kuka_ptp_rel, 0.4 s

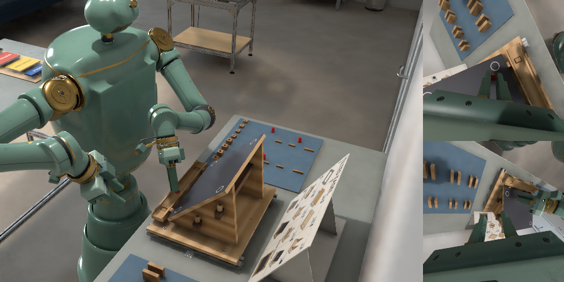R joints 44 90 -24 110 -90 96 -47, 394 -373 314, 20 52 -83, -67 69 27, 32. L joints 52 -5 -67 107 67 -122 -5, 389 -138 167, 42 -34 -84, -64 54 -54, 12. Torso joints 387. Base. Camera 995 -966 1037, -41 71 -56, 86 52 2

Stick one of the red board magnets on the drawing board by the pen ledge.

R: PTP_REL {A1 0.04, A2 -0.08, A3 0.04, A4 0.05, A5 -0.10, A6 0.07, A7 0.09}
L: PTP_REL {A1 -0.52, A2 -1.51, A3 -3.72, A4 -5.43, A5 -6.15, A6 8.07, A7 -6.30}
L: GRIP(8.5)
